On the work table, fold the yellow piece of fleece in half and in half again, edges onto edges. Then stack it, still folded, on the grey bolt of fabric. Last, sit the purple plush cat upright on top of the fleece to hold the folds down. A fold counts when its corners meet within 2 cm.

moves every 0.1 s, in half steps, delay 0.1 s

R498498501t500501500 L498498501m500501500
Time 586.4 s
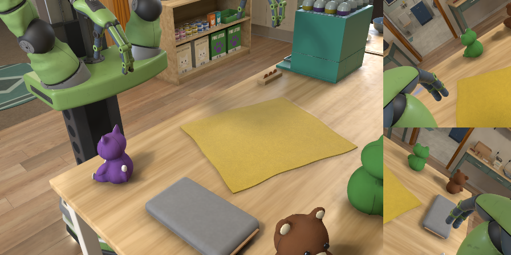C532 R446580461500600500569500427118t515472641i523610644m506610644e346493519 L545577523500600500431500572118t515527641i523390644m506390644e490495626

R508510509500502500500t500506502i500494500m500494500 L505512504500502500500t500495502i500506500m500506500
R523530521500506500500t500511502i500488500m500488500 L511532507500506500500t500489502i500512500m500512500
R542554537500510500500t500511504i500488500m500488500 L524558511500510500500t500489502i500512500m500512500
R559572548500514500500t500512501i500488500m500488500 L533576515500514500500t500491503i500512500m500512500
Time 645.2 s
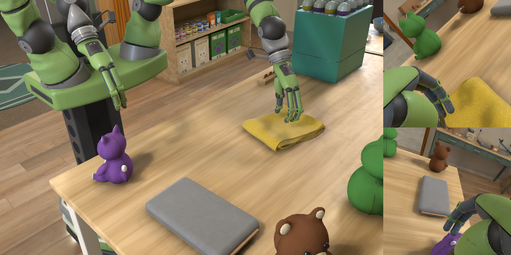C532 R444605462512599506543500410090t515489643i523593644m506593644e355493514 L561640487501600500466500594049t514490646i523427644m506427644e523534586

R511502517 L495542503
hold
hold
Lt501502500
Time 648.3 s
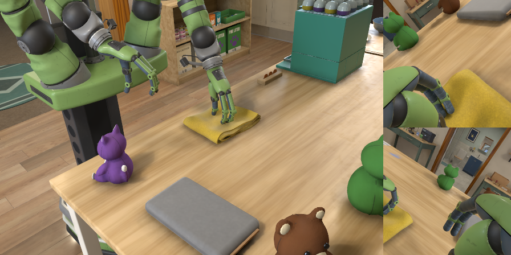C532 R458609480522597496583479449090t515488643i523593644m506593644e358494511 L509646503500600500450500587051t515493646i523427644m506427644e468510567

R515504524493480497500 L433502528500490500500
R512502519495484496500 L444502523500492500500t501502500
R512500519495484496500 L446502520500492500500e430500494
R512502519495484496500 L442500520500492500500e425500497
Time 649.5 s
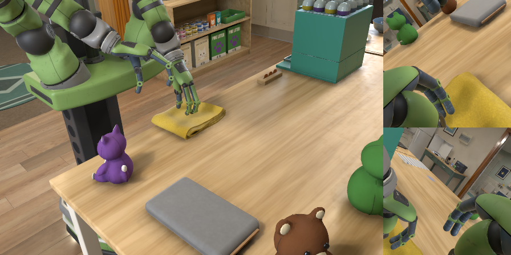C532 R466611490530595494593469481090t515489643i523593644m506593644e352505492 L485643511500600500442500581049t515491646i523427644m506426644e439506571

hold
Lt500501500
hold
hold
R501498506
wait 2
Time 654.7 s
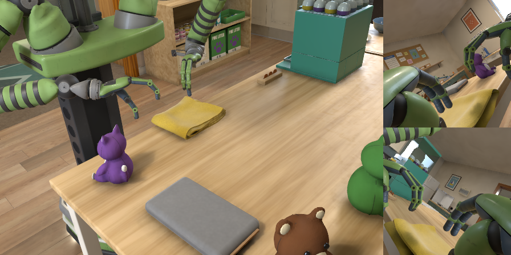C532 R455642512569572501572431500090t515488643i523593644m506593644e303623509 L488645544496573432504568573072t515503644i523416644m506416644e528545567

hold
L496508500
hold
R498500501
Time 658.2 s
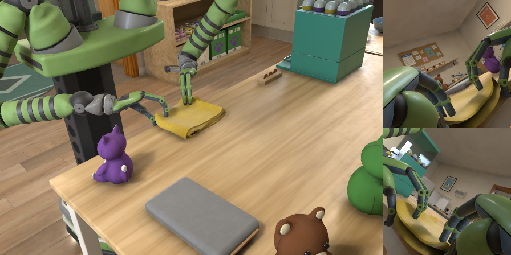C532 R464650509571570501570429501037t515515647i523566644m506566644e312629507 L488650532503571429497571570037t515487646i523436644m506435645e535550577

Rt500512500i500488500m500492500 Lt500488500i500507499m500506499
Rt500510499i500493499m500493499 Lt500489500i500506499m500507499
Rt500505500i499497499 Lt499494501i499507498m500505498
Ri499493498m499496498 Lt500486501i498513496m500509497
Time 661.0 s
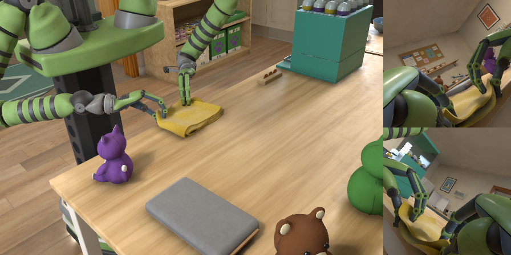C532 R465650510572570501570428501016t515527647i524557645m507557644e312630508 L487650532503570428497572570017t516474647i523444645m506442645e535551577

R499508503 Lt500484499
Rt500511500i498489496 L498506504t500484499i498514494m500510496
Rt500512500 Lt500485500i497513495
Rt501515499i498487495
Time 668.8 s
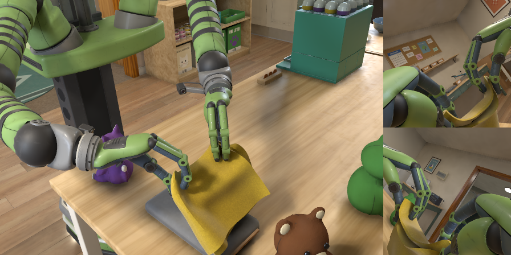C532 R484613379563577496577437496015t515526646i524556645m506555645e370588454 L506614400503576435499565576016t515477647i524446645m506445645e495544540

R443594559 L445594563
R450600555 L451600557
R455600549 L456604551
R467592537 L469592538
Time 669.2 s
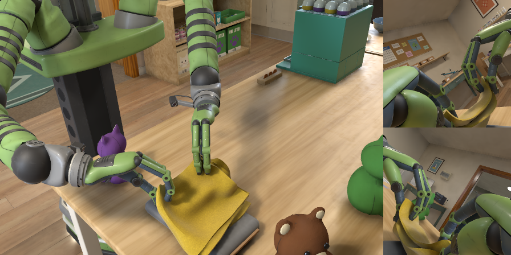C532 R475629388563577497577437497015t515526646i524555645m506555645e359600459 L497630409499578437501563578016t516477647i524446645m506445645e495545540

R476574527e491548527 L480576529
R487548517 L488550519
hold
Rt500506500 Lt500491500i498507497m500505498
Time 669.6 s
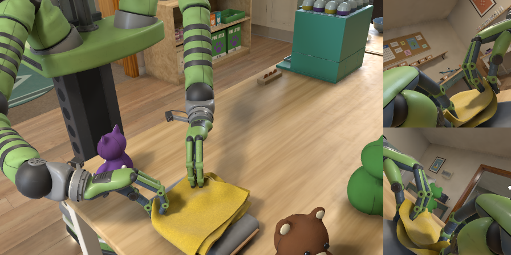C532 R472639391564577497577436497016t515525646i524555645m506555645e357607463 L495639412500577437501564577017t515477647i524446645m506445645e495550539

Rt500507500i498494498m500497498 Lt500490500i498508497
Rt500508500i498493498m500496498
Rt500509500
Rt500510500i498492497
R499496503 L498500504
R498490504500498500500 L495494508500498500500
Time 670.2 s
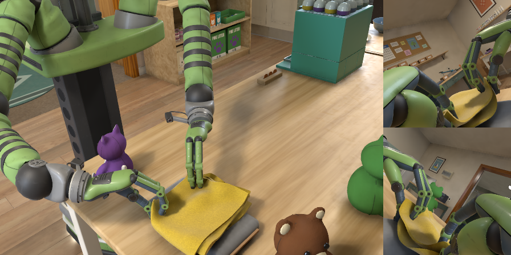C532 R472640391564577497577436497015t514525646i523555645m506555644e357607463 L495639412500577437501563577017t515477647i524446645m506445645e495551539

R495486508498496501500 L490490514500496500500
R491486513498494501500 L483486522500494500500
R489488516499492503500 L479488527500494500500
R487494517501492502500 L476492529502492499500
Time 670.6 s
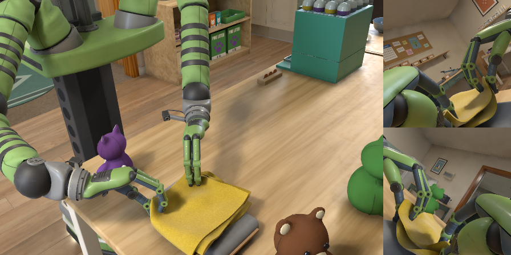C532 R472638392563577498577437499015t514526646i523555645m506555644e356606463 L493638414501577437499563577017t515477647i524446645m506445645e494548539

R486498516500492500500t501508500i499493498 L478500528502492499500
R490506514500494500500 L482506523t500491500
R492506510t501507500 L490508518500496500500
R497504507500498500500i499494498 Li499508497
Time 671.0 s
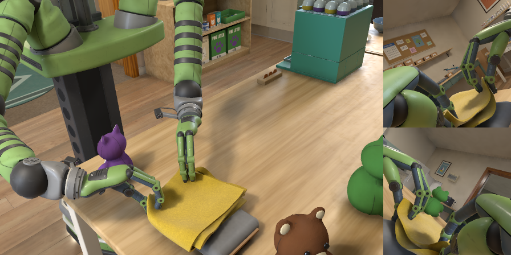C532 R469639394563577501577437502015t515526647i524555645m506555644e355607463 L490639418504577437496563577017t515477647i524446645m507444645e492543539

Rt500506500m500497499
hold
hold
Lt500492500
hold
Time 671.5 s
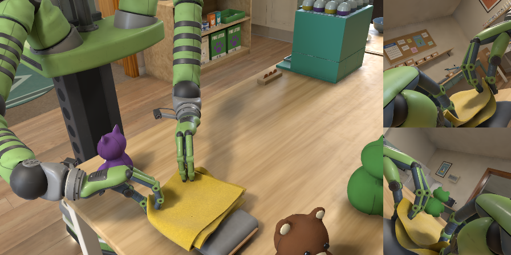C532 R469639395564577502577436502015t515525647i524555645m506556644e355607463 L490639419504577437495564577017t516477647i524446645m507444645e492543539

R499496503t500503500i499498498m500500499 L499498506t499495500i498503498m499502498
R498494504t500495500i500505499m500506499 L497496507t499503500i499495498m500495498
R493490504t500490500i500511499m500511499 L496492509t499508500i499489499m500490499e493488500
R488488507t500489500i500511499m500510499 L495490515t500509500i500489499m500490499
R477486512t500491500 L492488524t500509500i500491500m500492500
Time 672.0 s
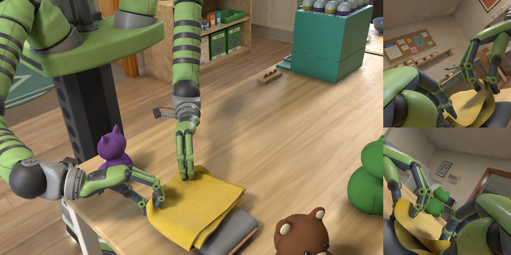C532 R468638395563577502577437502034t515517647i524565644m506565643e353607463 L489638420504577437495563577032t515482647i523435644m506435644e491541539

R467488516t500497500i500503500m500502500 L489490535t500507500i500497500m500497500
R460488518e453492504 L487488543
R458486519i500499500e448488504 L485486547t500504499m500501500
R456470520e447484502 L485470547t500501500
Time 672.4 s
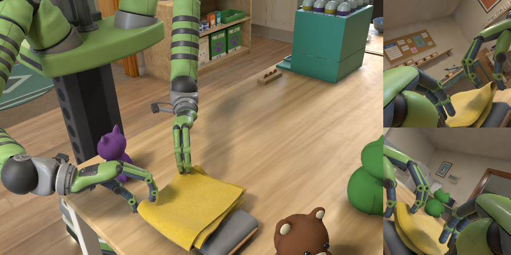C532 R463637397563577501577437502039t515514647i524568644m506567643e346606464 L487637426504577437495563577042t515489647i523432644m506432644e492536540

R459452521 L485452545t500498500
R464426518 L487426539t500497500
R470408516 L490408532t500497500
R477394512 L492394524
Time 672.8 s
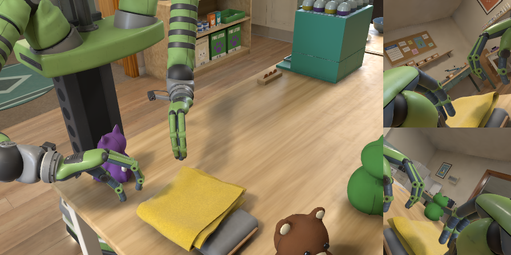C532 R457627400563577501577437502039t515514647i523567644m506567643e337601464 L485627432504577437495563577039t515487646i523432644m506432644e493525543

R485394510e471450483 L494394520
R490420506 L497420514
hold
hold
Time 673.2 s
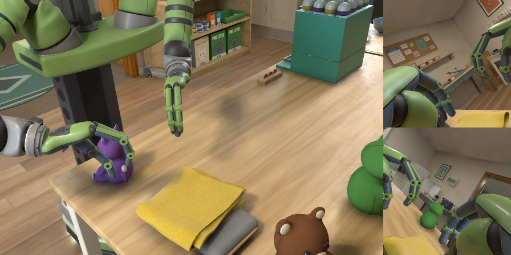C532 R454614400563578502578437502039t515514647i523567644m506567643e332595462 L485614434504577437495563577039t515486646i523432644m506432644e492513548

hold
L499496503
R500496504
hold
R501500502t500498499i500503500m500503500 L502498503
R508516483t500492499i500509500m500509500 L517500515501498502500
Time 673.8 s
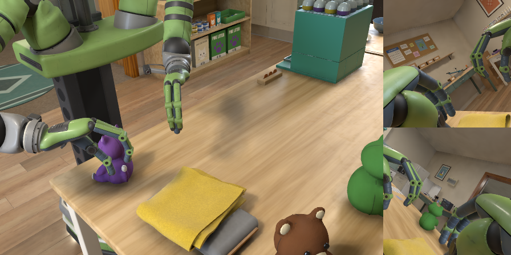C532 R454613401563577502577437502039t515514647i523567644m506567643e332594462 L484613434504577437495563577039t515486646i523432644m506432644e492513548

R518536461500502500500t500490499i500511500m500511500 L535504530503498501500
R529556437m500508500 L555506546
R536572421500504500500 L569510558504498500500
R542582417498506501500 L583514568506498501500
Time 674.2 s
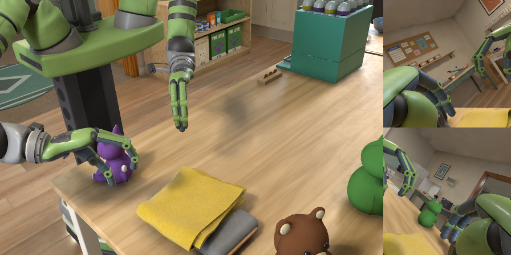C532 R457619393563577502577437501059t515504646i524578644m506578643e342596460 L490614439504578438494562578039t515486646i523432644m506432644e497511552

R548586423498508501500t500499500 L592520572507496500500
R553580438498508501500 L602528573508496502500
R559572458498508501500 L606534571510496501500
R569560483 L605538566510498501500
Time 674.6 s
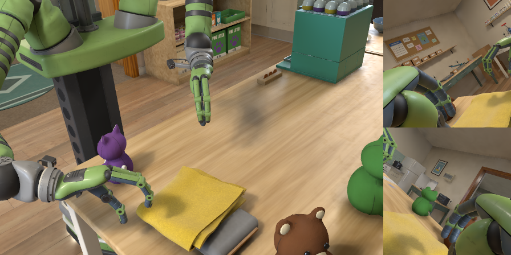C532 R465633381564577500577436499061t515503645i524579644m506579643e361597457 L505618450505581441493559580039t515486646i523432644m506432644e507511559

R579546502498506501500 L599536561
R578532515 L583528550506500501500
R565516521 L561520537504500500500
R542506518e535508507 L534510521
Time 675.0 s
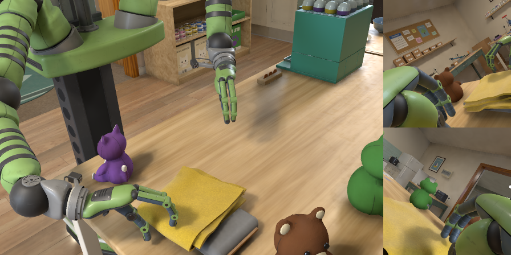C532 R477641380563577498577437497061t515503645i524579644m506579643e373598458 L521624459505583445492556583039t515486646i523432644m506432644e515514565

L516504511
hold
hold
hold
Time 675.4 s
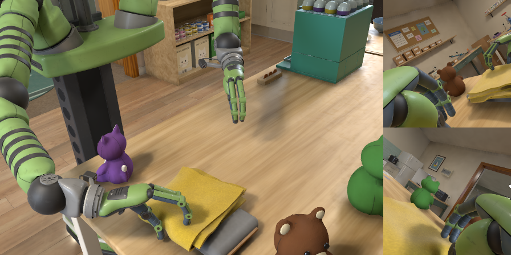C532 R481642382563578497577437497061t515503645i524579644m506579643e375599459 L524625461505584446492555583039t515486646i523432644m506432644e516514565

hold
hold
R500496504 L499498503
R500494504
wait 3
Rt500502500i500498500m500498500
Rt500508501i500492500m500492500
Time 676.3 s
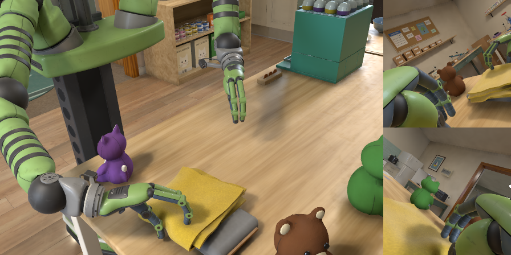C532 R481641382563578497577437497061t515503645i524578644m506578643e375599459 L524625461506584446492555583039t515486646i523432644m506432644e516514565

Rt500512501i500488500m500488500
Rt500512501i500488500m500488500
Rt500512500i500488500m500488500
Rt500512500i499488500m500488500
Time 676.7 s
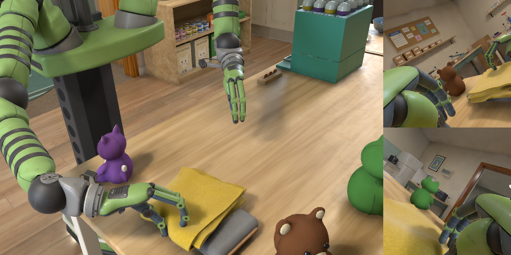C532 R481641382563578497577437497034t515516646i524565644m506565644e375599459 L524625461506584446492555583039t515486646i523432644m506432644e516514565

Rt500504500i499495500m500497500
Rt501507500i499494498m500497499
Rt501514500i499490496m500495498
Rt501520500i498487496m500493498
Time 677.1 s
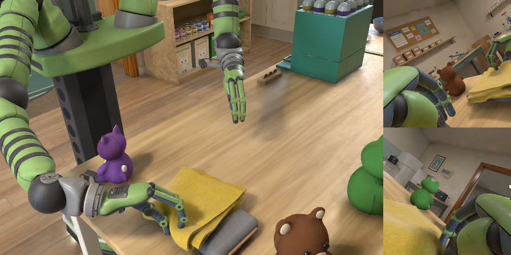C532 R481641382563577497577437497023t515522647i523560644m506560644e375599459 L524625461506584446492555583039t515486646i523432644m506432644e516514565

Rm500493498
Rt501515499i498489497m500493498
R499498503
R499498503i499488496m500493498
R499496503t502514499m500492498
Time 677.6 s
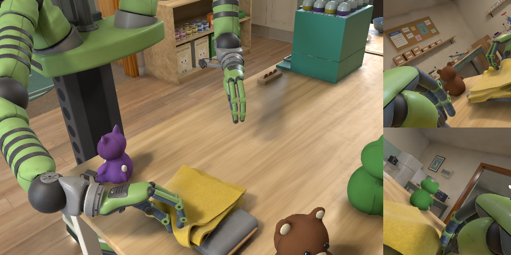C532 R482641382564577497577436497012t514530647i523557644m506558644e375599459 L524625461506584446492555583039t515486646i523432644m506432644e516514565

Rt501513499
R499496503t501512500i498490497
Rt501510499i498491497
R499496503t501508500i499492498m499495498
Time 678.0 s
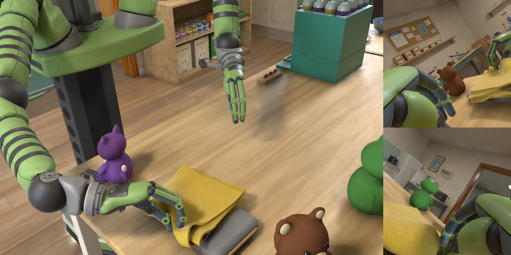C532 R482640382563577497577436497012t515529647i523556644m507556644e374599458 L524625461506584446492555583039t515486646i523432644m506432644e516514565

R499496503
Rt501507500i499493498
R499496503t501506500i499494498
R499494503
Rm500496499
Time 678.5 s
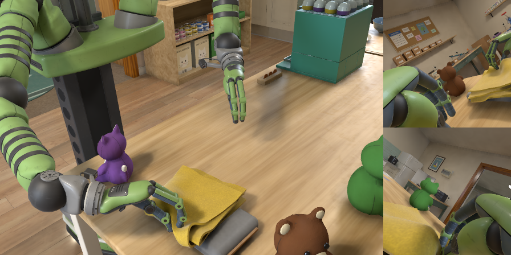C532 R482640382563577497577437497013t515528647i523556644m506556644e374598458 L524625461506584446492555583039t515486646i523432644m506432644e516514565

hold
hold
R502502503
R503506505t501500500i499501499m500503499
R504508507t500485500i500514500m500515500
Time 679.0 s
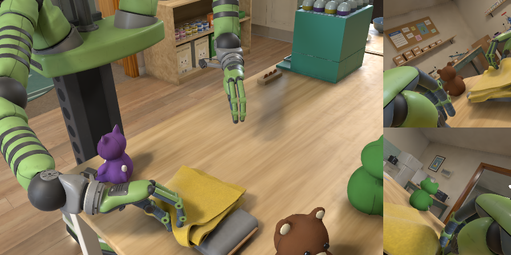C532 R482640382563577497577437497013t515528647i524556644m506555644e374598458 L524625461506584446492555583039t515486646i523432644m506432644e516514565

R504508507t500475499i500523500m500516500
Rt500475498i500523500m500522500
R503502505t500482497
R502502503t500494499i500505500m500508500
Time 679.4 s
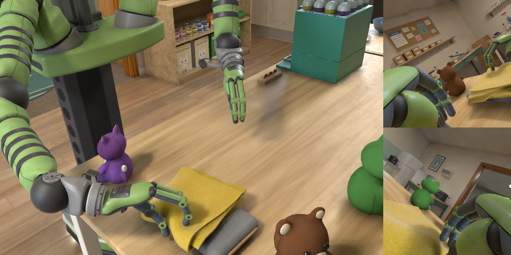C532 R482642382563578497577437497059t515503646i523579644m506576644e375599459 L524625461506584446492555583039t515486646i523432644m506432644e516514565

R502504503t500499500i500501500
R503504505t500501500i500499500
hold
R500496504
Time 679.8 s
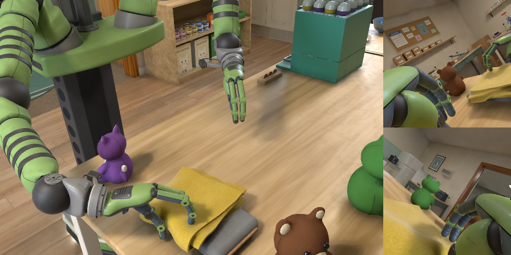C532 R483643383563578497577437497066t515500645i523581644m506581644e376599459 L524625461506584446492555583039t515486646i523432644m506432644e516514565

R497490502
R487486499
R477482493
R464478487
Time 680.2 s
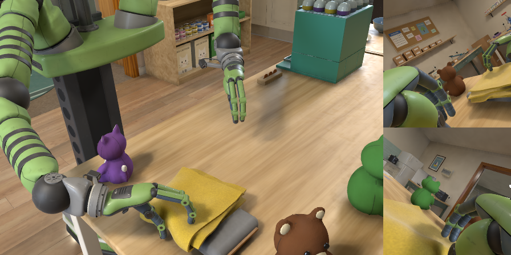C532 R482642382563578497577437497065t515501645i523581644m506581644e374599459 L524625461506584446492555583039t515486646i523432644m506432644e516514565

R454470484
R451454486
R450440489
R462422496
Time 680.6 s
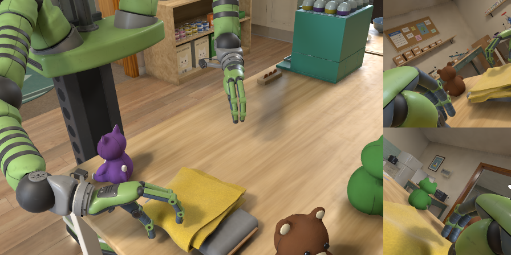C532 R475637379563578497577437497065t515501645i523581644m506581644e368596457 L524625461506584446492555583039t515486646i523432644m506432644e516514565

R472418501e458476489
R487436506e474484493
hold
hold
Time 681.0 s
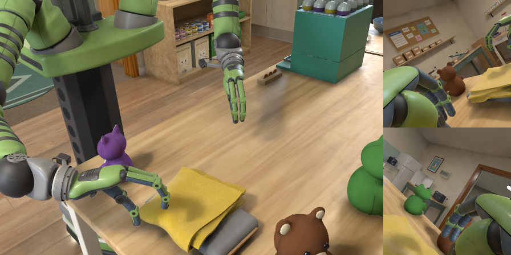C532 R471626379563578497578437497065t515501645i523581644m506581644e362593456 L524625461506584446492555583039t515486646i523432644m506432644e516514565

hold
hold
hold
R511494510503506508500t500506501i500494500m500494500
R525490517505512516500t500511501i500489500m500488500
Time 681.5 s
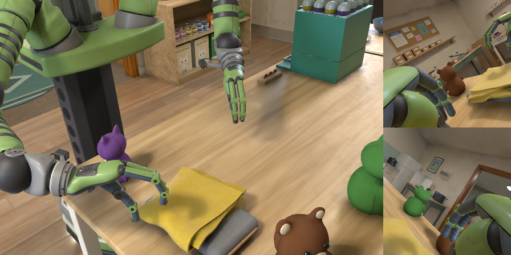C532 R471625379563578497578437497064t515501645i523580644m506581644e361593456 L524625461506584446492555583039t515486646i523432644m506432644e516514565

R542486526509518525500t500512501i500488500m500488500
R550486530509522530500t500512501i500488500m500487500
R556486533511524533500t500501500i500499500m500499499
R557488535511526533500t500510501i499494499m500496499
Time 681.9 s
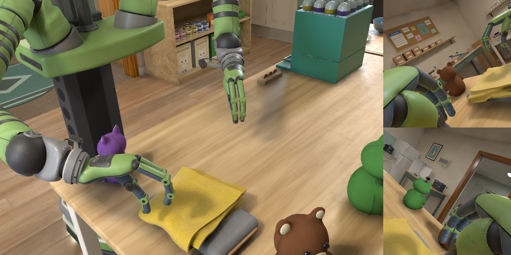C532 R477624382551586496585449486036t515515647i523566644m506565644e359583452 L524625461506584446492555583039t515486646i523432644m506432644e516514565

R557488535511528536500t500502500i500497500m500497500e540384473
R556490533511528536500t500504500i500495500e556378479
R555490532511528536500t500501500i500499500m500499500
R556494529512528535500t501516500i499492497m500496498
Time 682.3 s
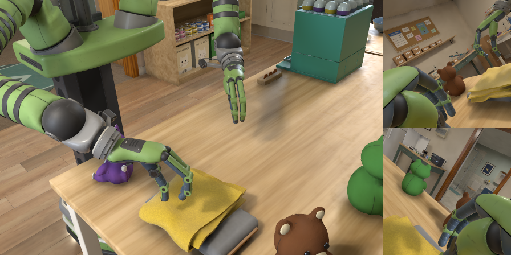C532 R485623388532594495590468470029t515519647i523562644m506562644e367564448 L524625461506584446492555583039t515486646i523432644m506432644e516514566

R563498529511528536500t500501500i500498500m500498500
R570506529511528536500t500505500i500496499m500497499
R573514530511528536500t500494500i501503502m500500501
R568522526510526534500
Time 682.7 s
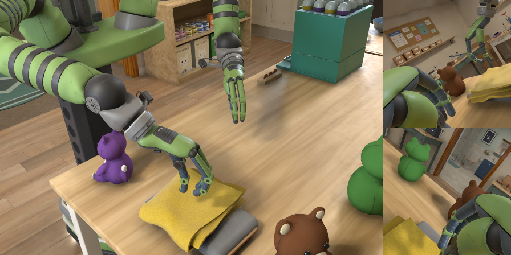C532 R494625392513599499589488455019t515525647i523558643m506560643e386551450 L524625461506584446492555583039t515486646i523432644m506432644e516514566

R558536525508522528500m500501501
R546550521504516521500
R530554514
R515550509
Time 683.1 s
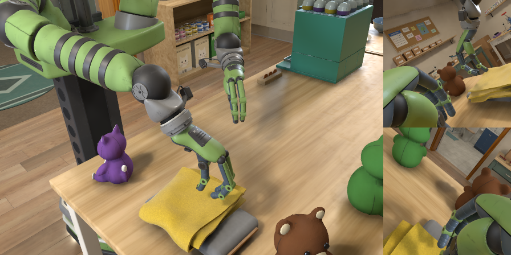C532 R503631396497600503583504445024t515522647i523560644m506560644e403554455 L524625461506584446492555583039t515486646i523432644m506432644e516514566

R506534506
R500518504500500500500
R499504503
hold
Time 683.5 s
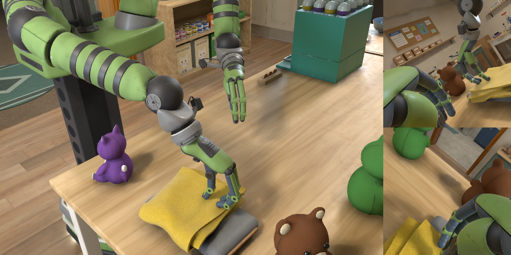C532 R504637396496600503583505444024t515522647i523560644m506560644e405556456 L524625461506584446492555583039t515486646i523432644m506432644e516514566

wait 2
R500496504
R504496507500496500500
R507496512500494500500
R510496513500492500500
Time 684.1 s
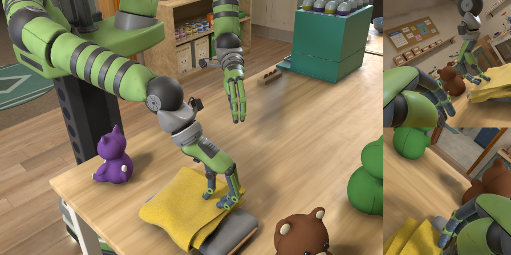C532 R504637397496600503583505445024t515522647i523560644m506560644e405556456 L524625461506584446492555583039t515486646i523432644m506432644e516514566

R511498514500490500500
hold
hold
R500496504
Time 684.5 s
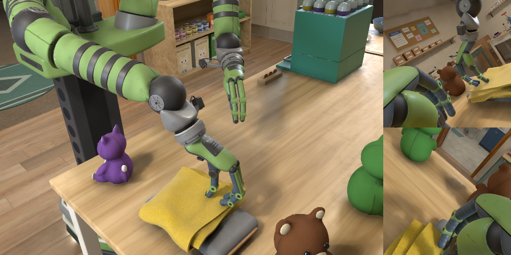C532 R506637398496600503585505448024t515522647i523560644m506560644e406557457 L524625461506584446492555583039t515486646i523432644m506432644e516514566

Rt500499499
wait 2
R497496502494500494500e480502494
R495496503492500486500t500499500
R493494504488500481500
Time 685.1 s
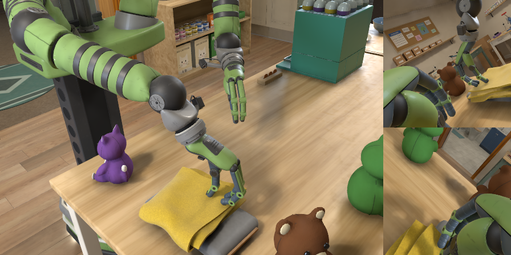C532 R506636398498600501586502449024t515522647i523560644m506560644e404557456 L524625461505584446492555583039t515486646i523432644m506432644e516514565

R494496509487500480500
R499496513490496485500
R504496514496492490500
R510498515500488496500
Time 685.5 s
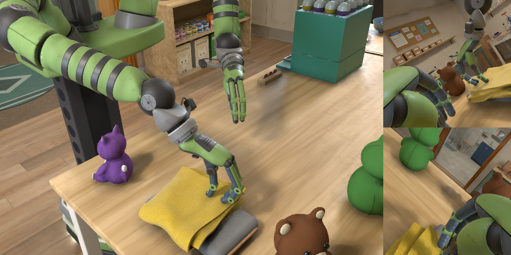C532 R506636399507600495586491450024t515521647i523561644m506560644e397554453 L524625461506584446492555583039t515486646i523432644m506432644e516514565

R512498516502486499500
R508498514500490500500
hold
hold
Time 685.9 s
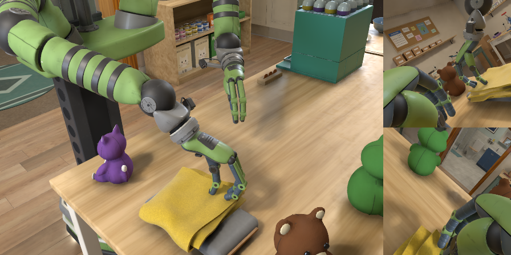C532 R508636401508600496589491455024t515521647i523561644m506560644e398556453 L524625461506584446492555583039t515486646i523432644m506432644e516514565

hold
R499500503499500498500
R499502503498500497500t499500500
R500504504
R503502508
